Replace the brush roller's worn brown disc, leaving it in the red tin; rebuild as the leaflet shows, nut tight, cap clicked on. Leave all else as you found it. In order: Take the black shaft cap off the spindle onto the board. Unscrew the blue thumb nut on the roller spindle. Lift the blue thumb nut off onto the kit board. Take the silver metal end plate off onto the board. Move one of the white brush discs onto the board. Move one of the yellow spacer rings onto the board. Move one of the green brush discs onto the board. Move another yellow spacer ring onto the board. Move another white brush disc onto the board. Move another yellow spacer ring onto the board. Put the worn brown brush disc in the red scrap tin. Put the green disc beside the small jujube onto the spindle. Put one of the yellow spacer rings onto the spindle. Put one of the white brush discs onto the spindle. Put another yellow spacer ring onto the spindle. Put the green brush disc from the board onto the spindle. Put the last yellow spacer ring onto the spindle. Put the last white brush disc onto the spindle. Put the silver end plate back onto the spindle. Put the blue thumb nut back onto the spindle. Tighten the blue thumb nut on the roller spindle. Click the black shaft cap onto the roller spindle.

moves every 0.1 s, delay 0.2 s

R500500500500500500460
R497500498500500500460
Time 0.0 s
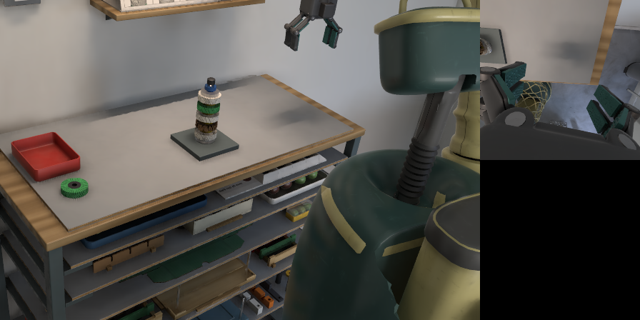C531 R564628615500600500588500547112e621537514

R493500495500500500460
R488500491500500500461
R482500488
R475500483
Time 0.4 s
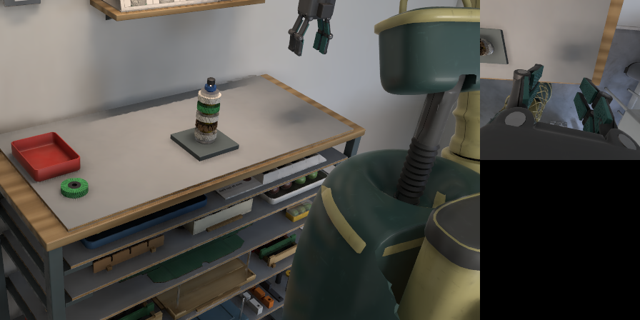C531 R562628614500600500588500547064e620537514

R468500477
R464499474
R463499473
R464499474
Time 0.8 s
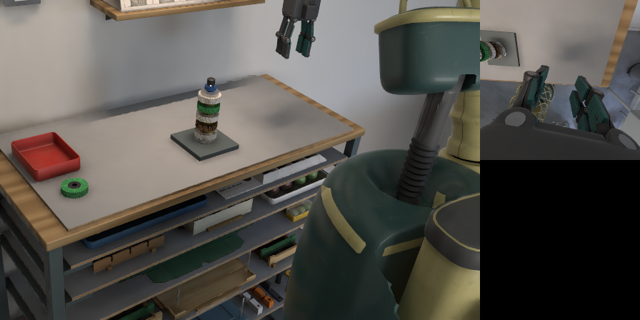C531 R550628606500600500588500547050e614537510

R464499475
R467499478
R472499482
R479500487
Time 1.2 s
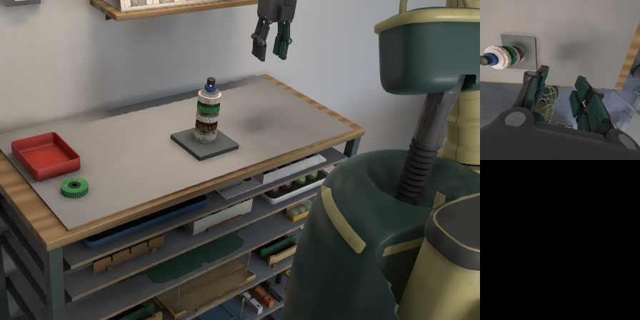C531 R532628595500600500589499547050e603537503

R486501491
R493501495
hold
R500500500
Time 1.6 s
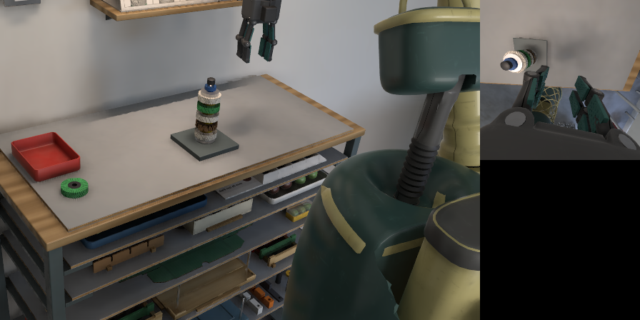C531 R526628591500600500589500547050e600538501

hold
hold
R497500498
R494500495
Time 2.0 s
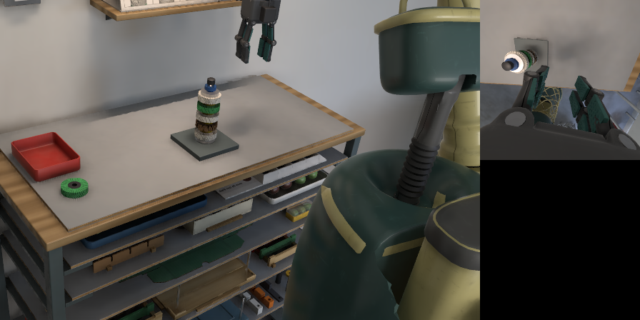C531 R525628591500600500588500547050e599538501

R487500490
R480501484e492501495
R473501479e497501502
R468502475e501502510
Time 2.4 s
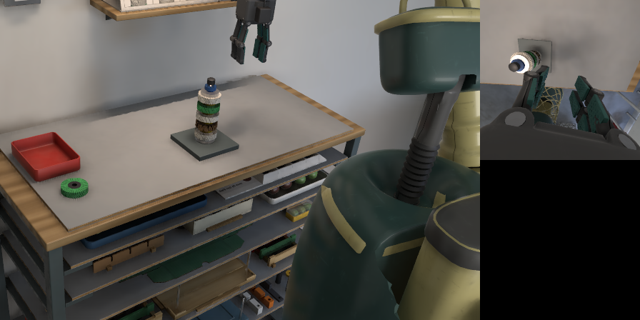C531 R521628588500600500589500547050e598538500

R467503475e499503512
R469505477e498504514
R476507482e498504513
R486511489e496503507
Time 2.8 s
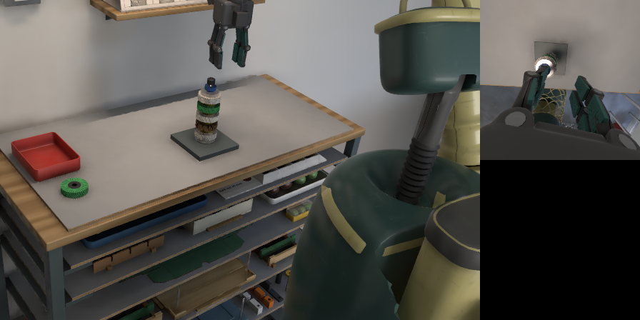C531 R506630577501600500589499547050e596539504

R493512495e495502503
R497511498e496502502
R499508500e498501502
Re500500501
